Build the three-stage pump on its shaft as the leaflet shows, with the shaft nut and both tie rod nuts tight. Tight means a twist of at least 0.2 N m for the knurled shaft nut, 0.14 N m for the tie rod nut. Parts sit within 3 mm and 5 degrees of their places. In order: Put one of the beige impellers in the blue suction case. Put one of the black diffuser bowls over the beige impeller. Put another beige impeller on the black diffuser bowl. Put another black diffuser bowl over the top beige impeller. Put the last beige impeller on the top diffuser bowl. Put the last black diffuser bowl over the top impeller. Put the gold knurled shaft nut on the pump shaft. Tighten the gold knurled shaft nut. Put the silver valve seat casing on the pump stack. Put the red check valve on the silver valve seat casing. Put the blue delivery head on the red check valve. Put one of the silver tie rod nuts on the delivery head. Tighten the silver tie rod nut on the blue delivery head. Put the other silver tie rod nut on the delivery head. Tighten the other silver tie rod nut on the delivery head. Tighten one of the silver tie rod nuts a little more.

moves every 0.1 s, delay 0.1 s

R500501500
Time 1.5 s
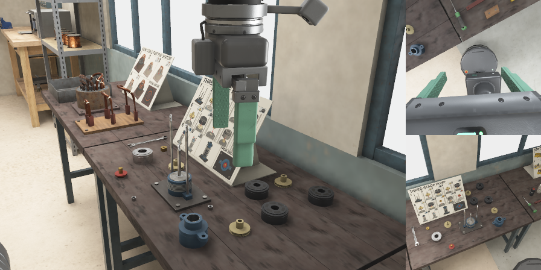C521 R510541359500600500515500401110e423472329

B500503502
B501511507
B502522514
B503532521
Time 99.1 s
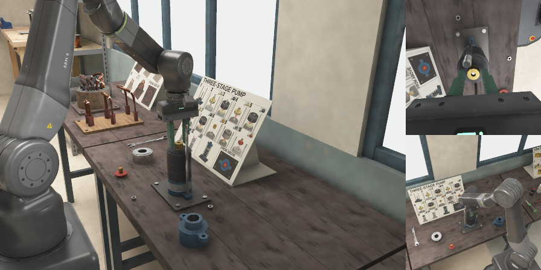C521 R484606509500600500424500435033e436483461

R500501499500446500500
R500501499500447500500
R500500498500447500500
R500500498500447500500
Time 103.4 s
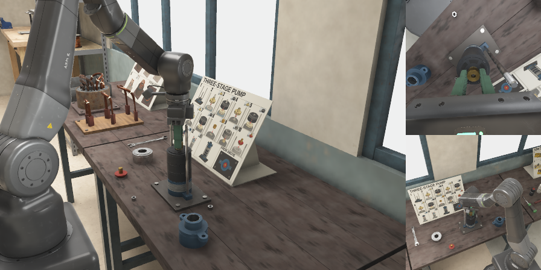C521 R484607509500600500526500596024e437483462

R500500498500553500500
R500501498500553500500
R500501498500554500500
R500501498500554500500
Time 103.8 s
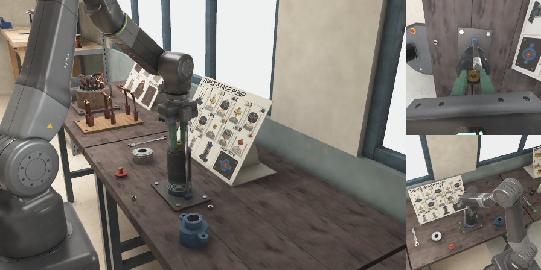C521 R484607509500600500589500546024e437483462

R500501498500553500500
R500501498500553500500
R500501498500553500500
R500501498500553500500
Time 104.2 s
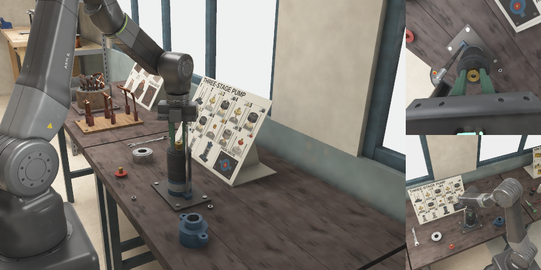C521 R484607509500600500594500467024e437483462

R500501498500554500500
R500501498500554500500
R500501498500553500500
R499501498500553500500
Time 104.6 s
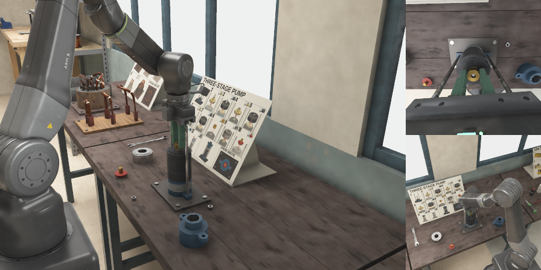C521 R484607509500600500540500408024e437483462

R499501498500554500500
R499501498500554500500
R499501498500553500500
R499501498500553500500
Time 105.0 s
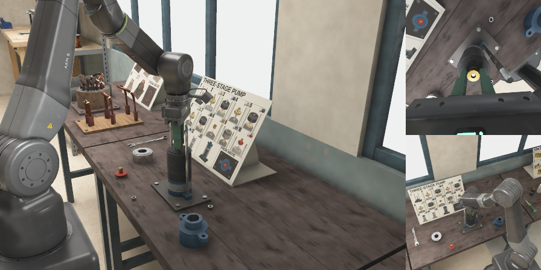C521 R484607509500600500459500409024e437483462

R499501498500553500500
R499501499500553500500
R499501499500554500500
R499501499500554500500
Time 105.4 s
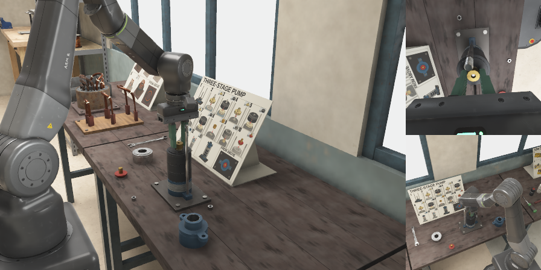C521 R484607509500600500405500468024e437483462

R500501499500553500500
R500501499501549500500
R500501499501531500500
hold
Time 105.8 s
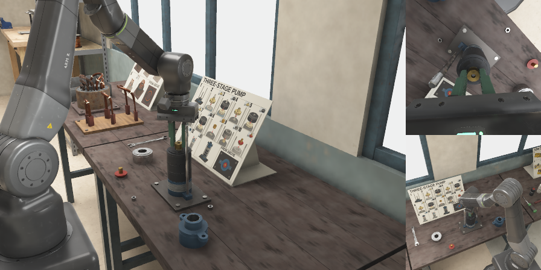C521 R484607509500600500406500534024e437483462

hold
R500501499500500500500
hold
hold
R500501499500500500515
R500501499500500500509
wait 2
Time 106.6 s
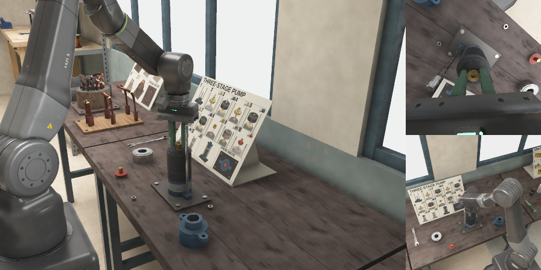C521 R484607509500600500406500535033e437483462

hold
hold
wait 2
R500500498500477500500
R500501498500454500500
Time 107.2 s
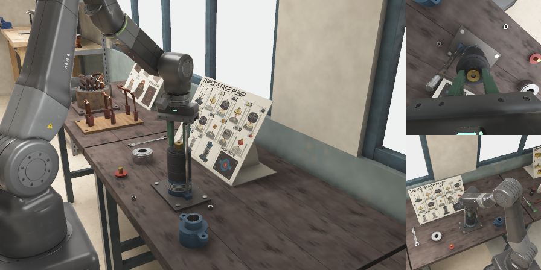C521 R484608509500600500405500530033e437484462

R500501499500447500500
R500500499500447500500
R500500498500447501500
R500500498500447501500
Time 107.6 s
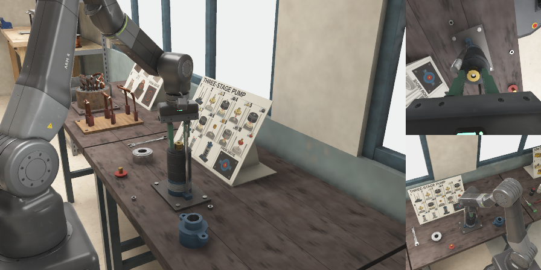C521 R484608509500600500412500452033e437484462

R500501499500447500500
R500501499501446500500
R500500498500446500500
R500500498500447500500
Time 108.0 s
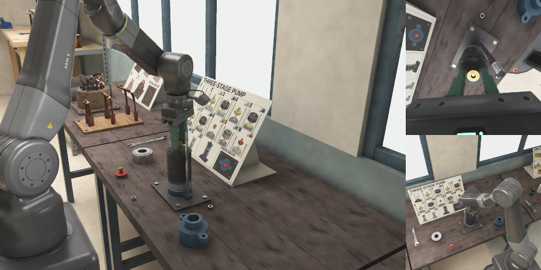C521 R484608509500600500476500403033e437483462

R499500499500447500500
R500501499500447500500
R500501499500447500500
R500500499500447500500
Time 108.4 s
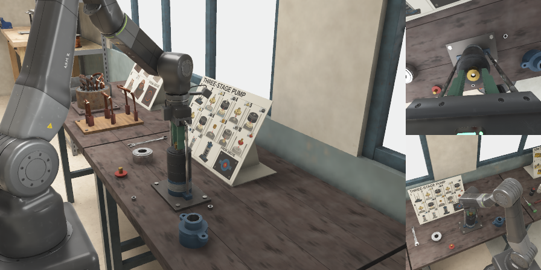C521 R484608509500600500555500416033e437483462

R500500498500446500500
R500500498500446500500
R500500499500447500500
R500500499500447500500
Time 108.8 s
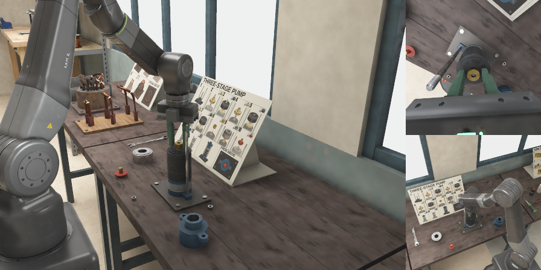C521 R484607509500600500599500483033e437483462

R500501499500447500500
R500501499500447500500
R500500498500447500500
R500500498500447500500
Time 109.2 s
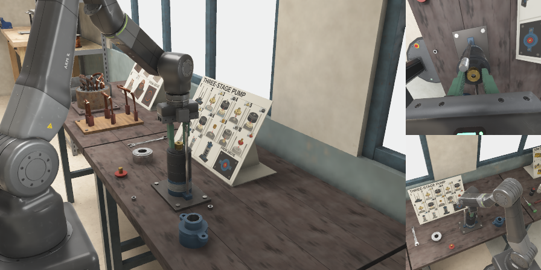C521 R484607509500600500579500561033e437483462

R500500498500446500500
R500501499500446500500
R500501499500447500500
R500500499500447500500
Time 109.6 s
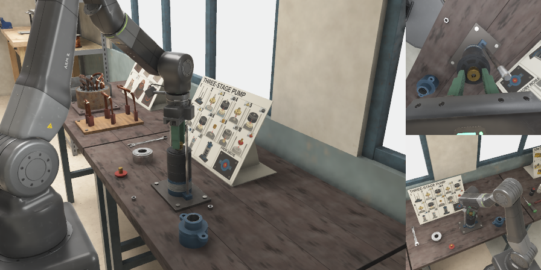C521 R484607509500600499509501600033e437484462

R500500498501447500500
R500500498501450500500
R500500498500469500500
hold
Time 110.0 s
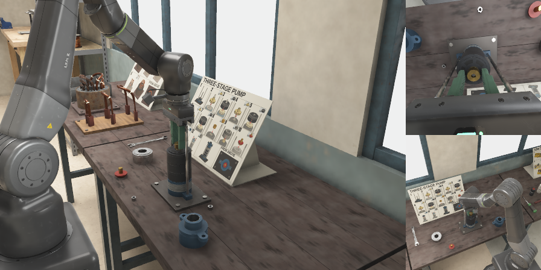C521 R484607509500600500439500579033e437483462

R500501499
R500501499500500500467
hold
hold
hold
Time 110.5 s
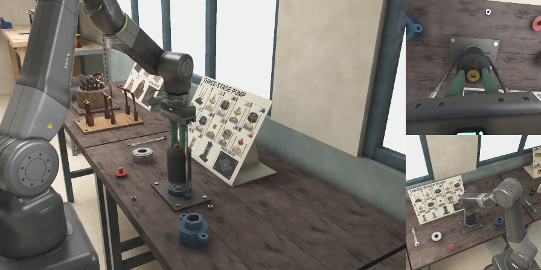C521 R484607509500600500436500577033e437483462

hold
hold
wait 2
R500500499500523500500
R500501499500546500500
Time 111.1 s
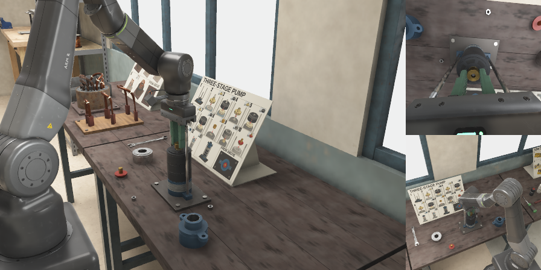C521 R484607509500600500440500580024e437483462

R500501499501553500500
R500501499500553500500
R500501498500553500500
R500501498500553500500
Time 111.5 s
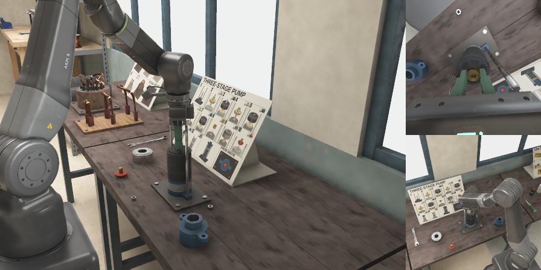C521 R484607509500600500516500599024e437483462

R500501498500553500500
R500501498500554500500
R500501498500554500500
R500501499500553500500
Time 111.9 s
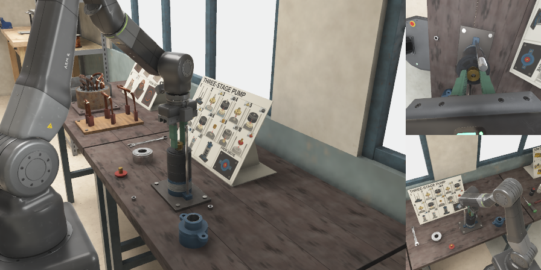C521 R484607509500600500584500555024e437483462

R500501499500553500500
R500501499500553500500
R500501499500553500500
R500501499500554500500
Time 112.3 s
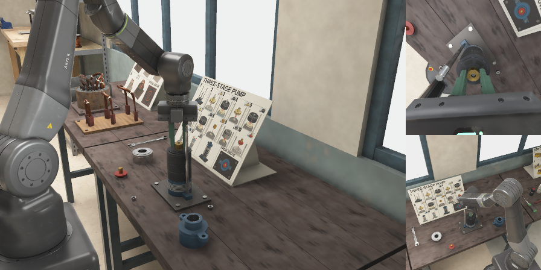C521 R484607509500600500597500477024e437483462

R500501499500554500500
R500501499500553500500
R500501499500553500500
R500501498500553500500
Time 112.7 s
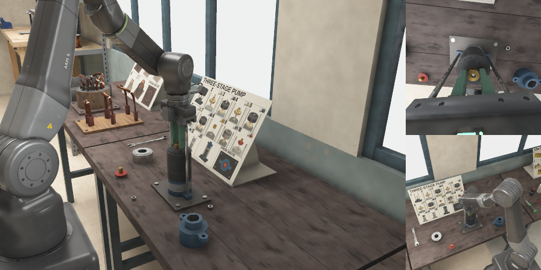C521 R484608509500600500549500413024e437484462

R500501498500553500500
R500501498500554500500
R500501498500554500500
R500501498500553500500
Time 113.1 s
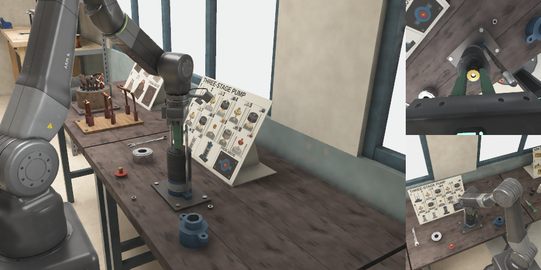C521 R484608509500600500469500405024e437483462

R500501498500553500500
R500501498500554500500
R500501498500554500500
R500501498500553500500
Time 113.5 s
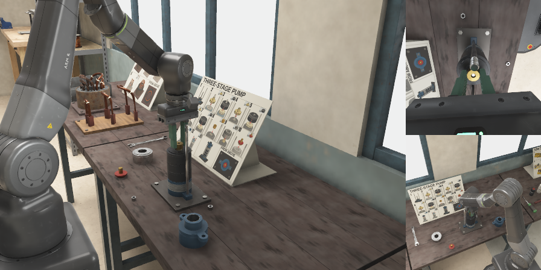C521 R484608509500600500409500458024e437483462

R500501498500553500500
R500501498500550500500
R500501498500530500500
R500501498500510500500
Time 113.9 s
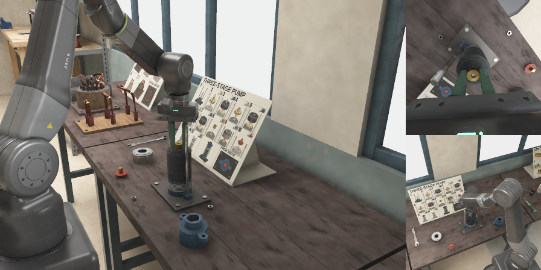C521 R484608509500600500405500531024e437483462

hold
hold
R500501498500500500515
R500501498500500500509
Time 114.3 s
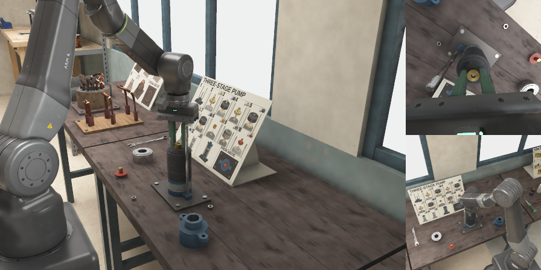C521 R484608509500600500406500535024e437483462

hold
R500500499500499500500
hold
hold
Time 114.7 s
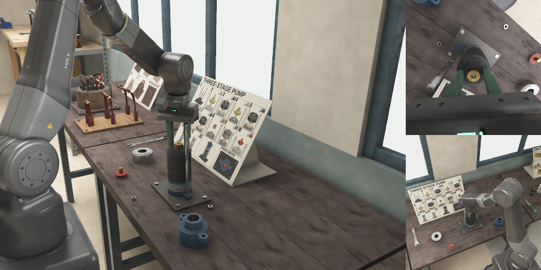C521 R484608509500600500406500535033e437484462

hold
hold
R500500499500477500500
R500500499500454500500
R500501499500447500500
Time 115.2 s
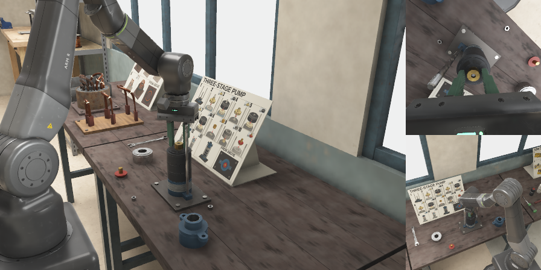C521 R484608509500600500401500511033e437484462

R500501498500447500500
R500500498500447501500
R500500498500447501500
R500501499501447500500
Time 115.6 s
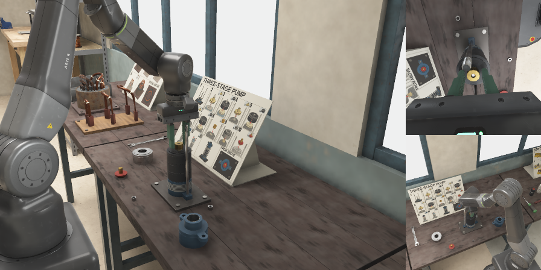C521 R484607509500600500424500435033e437484462

R500501499501447500500
R500500498500446500500
R500500498500446500500
R500500499500447500500
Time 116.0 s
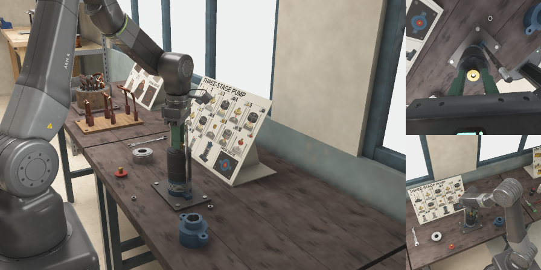C521 R484608509500600500497500400033e437483462

R500500499500447500500
R500501499500447500500
R500501499500447500500
R500500499500446500500
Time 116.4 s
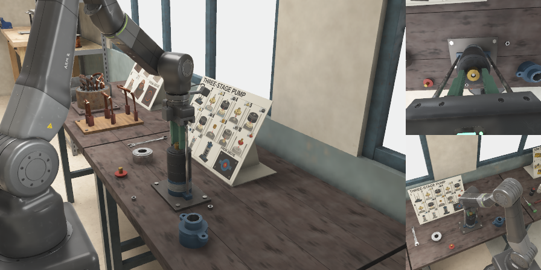C521 R484608509500600500570500429033e437484462

R499500498500446500500
R500500498500447500500
R500500499500447500500
R500501499500447500500
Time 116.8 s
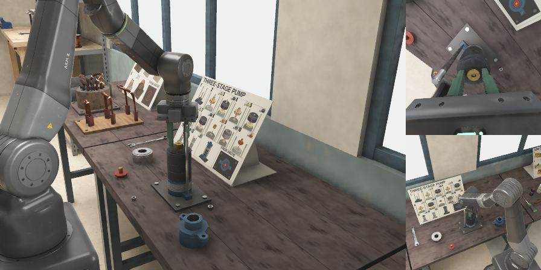C521 R484607509500600500600500504033e437483462

R500501498500447500500
R500500498500447500500
R500500499501447500500
R500500499501446500500
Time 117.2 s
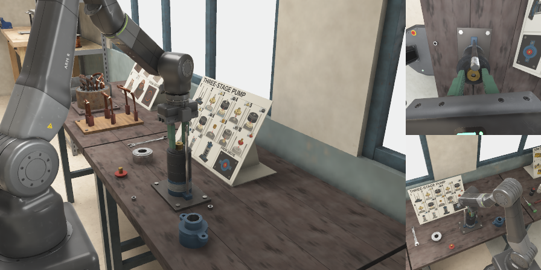C521 R484607509500600500565500576033e437483462

R500500498500446500500
R500500498500447500500
R500501499500447500500
R500501499500447500500
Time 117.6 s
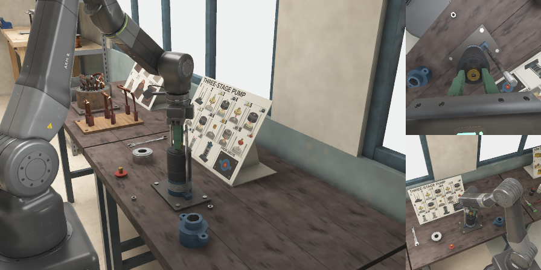C521 R484607509500600500489500599033e437483462

R500501499500450500500
R500500498501469500500
hold
R500500498500499500500
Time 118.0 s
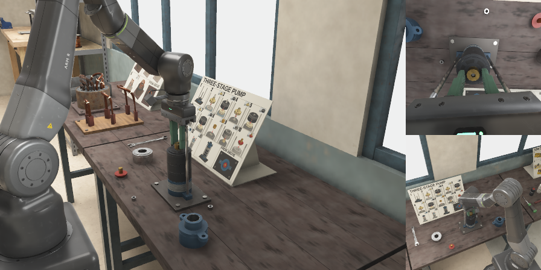C521 R484607509500600500436500577033e437483462

R500501499500500500467
hold
hold
hold
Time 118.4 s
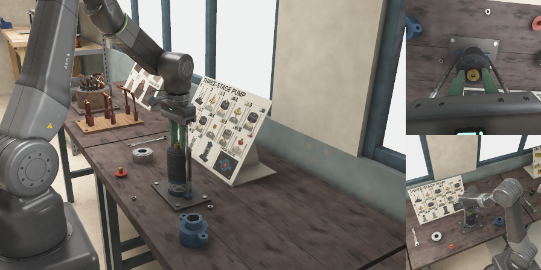C521 R484607509500600500436500577027e437483462

hold
hold
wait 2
R500500498500523500500
R500500498500546500500
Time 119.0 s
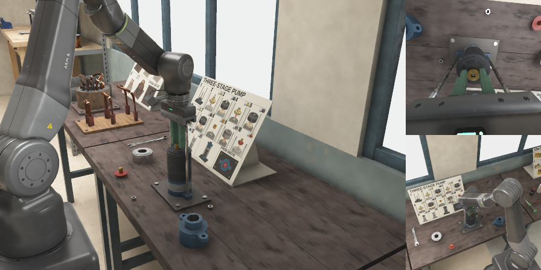C521 R484607509500600500448500585024e437483462

R500500498500553500500
R500500498500553500500
R500500499500553500500
R500500499500553500500
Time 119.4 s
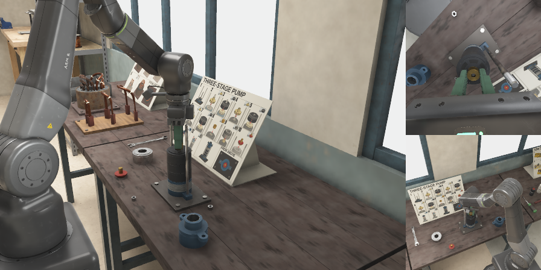C521 R484607509500600500526500596024e437483462

R499501499500553500500
R499501499500554500500
R500501498500554500500
R500501498500553500500
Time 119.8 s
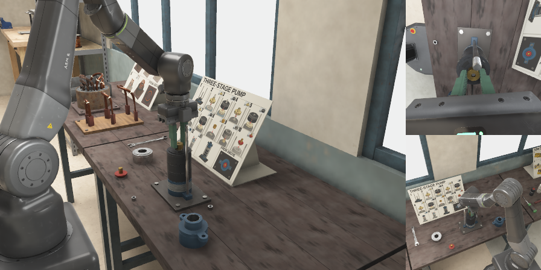C521 R484608509500600500589500546024e437483462

R500501498500553500500
R500501498500553500500
R500501498500553500500
R500501498500554500500
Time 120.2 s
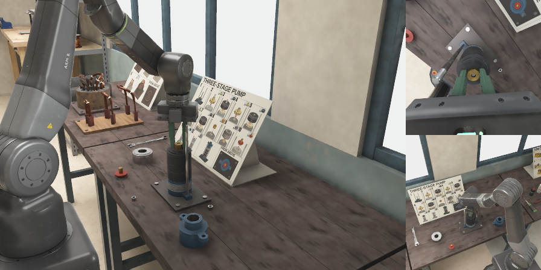C521 R484608509500600500594500467024e437483462

R500501499500554500500
R500501499500553500500
R500501499500553500500
R500501499500553500500
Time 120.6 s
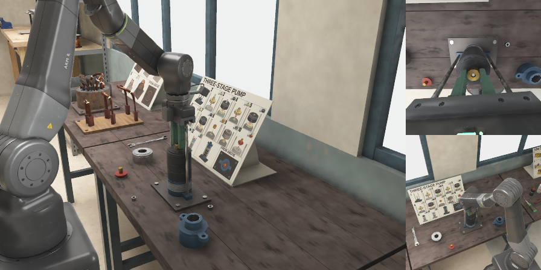C521 R484608509500600500540500408024e437484462

R500501499500553500500
R500501499500554500500
R500501499500554500500
R500501498500553500500
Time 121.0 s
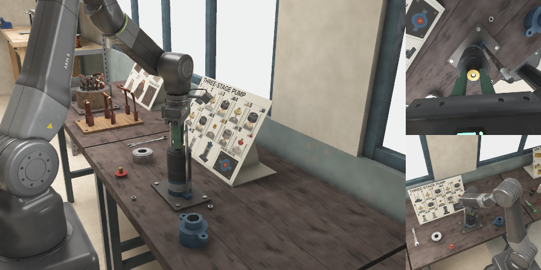C521 R484608509500600500459500409024e437484462

R500501498500553500500
R500501498500554500500
R500501498500554500500
R500501498500553500500
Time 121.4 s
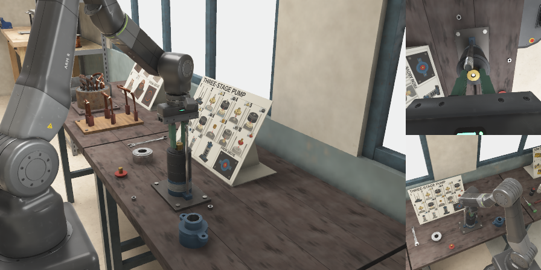C521 R484608509500600500405500468024e437484462

R500501498500553500500
R500501499500550500500
R500500499500530500500
R500500499500510500500
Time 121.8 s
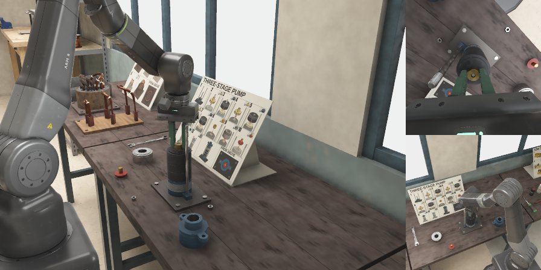C521 R484608509500600500406500533024e437484462

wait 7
R500501499500500500514
R500501499500500500509
hold
hold
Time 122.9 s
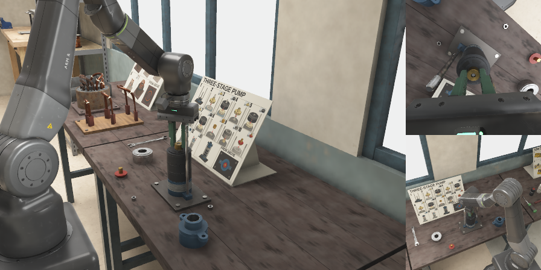C521 R484608509500600500406500535028e437484462

hold
hold
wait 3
R500500499500477500500
R500500499500454500500
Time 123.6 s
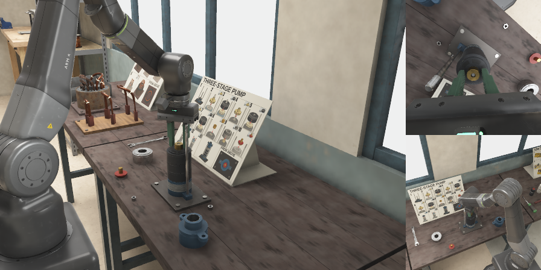C521 R484608509500600500405500530033e437484462

R500500498500447500500
R500500498500447500500
R500500499500447500500
R500501499500447500500
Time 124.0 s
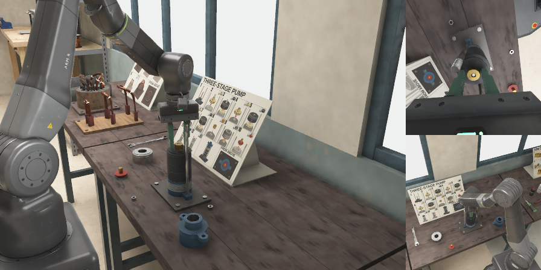C521 R484608509500600500412500452033e437484462

R500501498500447500500
R500501498500446501500
R500500499500446501500
R500500499500447500500
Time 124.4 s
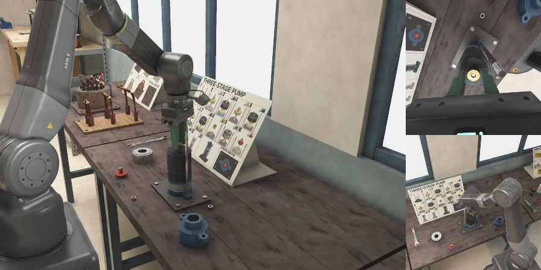C521 R484608509500600500476500403033e437484462

R500500498500447500500
R500500498500447500500
R500501499500447500500
R500501499500447500500
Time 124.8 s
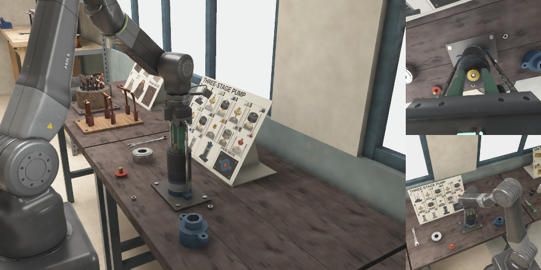C521 R484608509500600500555500416033e437484462

R500500499500446500500
R500500498500446500500
R500500498500447500500
R500501499500447500500
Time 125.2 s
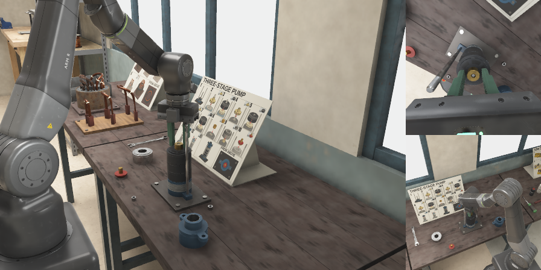C521 R484608509500600500599500483033e437484462

R500501499500447500500
R500500499500447500500
R500500498500447500500
R500500498500447500500
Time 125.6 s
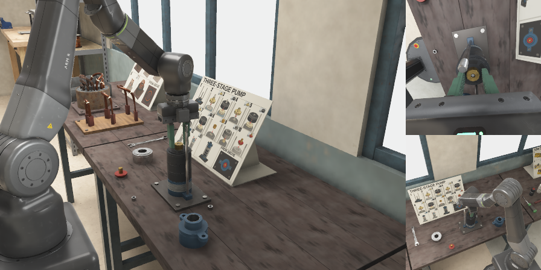C521 R484608509500600500579500561033e437484462

R500500499500446500500
R500500499500446500500
R500501498500447500500
R500501498500447500500
